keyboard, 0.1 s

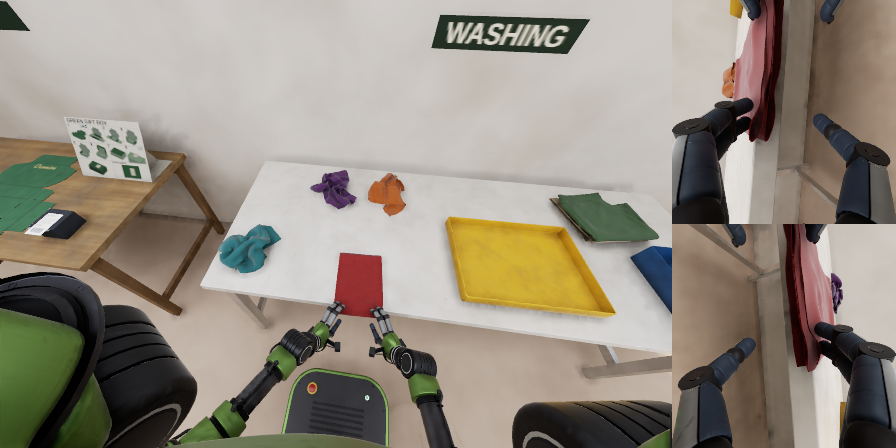R 140 884 246, -36 37 86, 6 -91 42, 66, tips 0 -41 145, 12 41 146, -12 45 146. L 11 884 264, 58 37 73, -6 91 -42, 67, tips 0 42 145, 12 -41 147, -12 -43 147. Base. Head 8 52. Camera 861, 0 79 62, 100 0 0

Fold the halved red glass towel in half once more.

R> r1 w2 i2 x8 index 0 2 0 middle 0 0 -1 L> r1 w2 i2 x13 middle 0 4 0
